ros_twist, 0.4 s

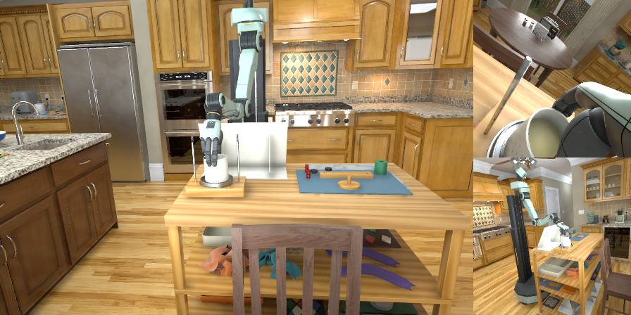R 691 -240 146, 0 0 -100, 97 -26 0, 91, tips 20 3 149, 31 113 150, 8 113 150, -14 52 68. Base. Camera 1943 -246 496, -96 7 -27, 9 100 -3

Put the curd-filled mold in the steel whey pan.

twist: {linear: {x: -0.006, y: -0.002, z: -0.007}, angular: {x: 0.00, y: 0.00, z: 0.00}}
gripper: {position: 0.076}
thumb: {thumb_x: -0.001, thumb_y: -0.013, thumb_z: 0.005}
index: {index_x: -0.002, index_y: 0.004, index_z: 0.001}
middle: {middle_x: 0.000, middle_y: 0.005, middle_z: 0.003}
ring: {ring_x: 0.000, ring_y: 0.000, ring_z: 0.000}
cmd_vel: {linear: {x: 0.000, y: 0.000}, angular: {z: 0.000}}
